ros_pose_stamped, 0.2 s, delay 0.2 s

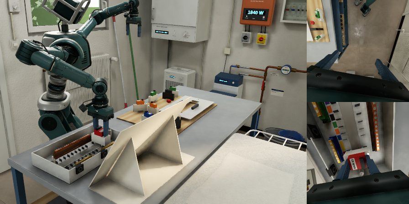R 223 -540 70, -1 0 -100, -74 67 1, 45. L 447 343 392, 0 0 -100, -57 82 0, 110. Base. Camera 249 -1694 624, 16 93 -34, 99 -16 4
right_pose: {position: {x: 0.2230, y: -0.5399, z: 0.0697}, orientation: {x: 0.407, y: -0.913, z: -0.002, w: 0.002}}
right_gripper: {position: 0.0445}
left_pose: {position: {x: 0.4467, y: 0.3425, z: 0.3919}, orientation: {x: 0.301, y: -0.954, z: 0.001, w: 0.001}}
left_gripper: {position: 0.1100}
base: {forward: 0.0000, left: 0.0000, turn_left: 0.000}

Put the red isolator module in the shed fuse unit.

right_pose: {position: {x: 0.2232, y: -0.5399, z: 0.0627}, orientation: {x: 0.407, y: -0.913, z: -0.002, w: 0.002}}
right_gripper: {position: 0.0318}
left_pose: {position: {x: 0.4468, y: 0.3428, z: 0.3917}, orientation: {x: 0.301, y: -0.954, z: 0.002, w: 0.001}}
base: {forward: 0.0001, left: 0.0001, turn_left: 0.000}
